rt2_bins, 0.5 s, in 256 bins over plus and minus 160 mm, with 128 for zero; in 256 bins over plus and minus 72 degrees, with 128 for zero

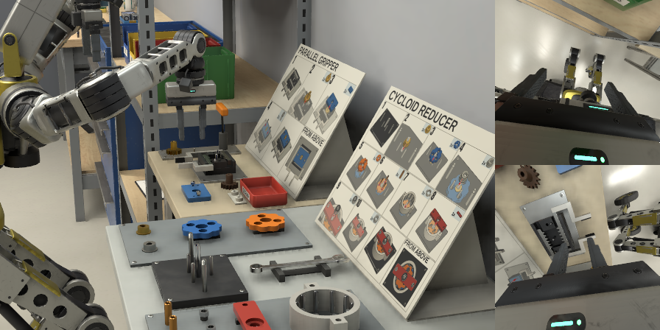R 386 -324 92, 0 0 -100, -98 21 0, 36. L 255 114 224, 0 0 -100, 0 -100 0, 110. Base. Camera -194 -2085 584, 36 89 -29, 92 -38 -1

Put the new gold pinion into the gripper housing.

0 124 194 120 128 127 106 171 128 128 128 128 128 128 0 128 128 128
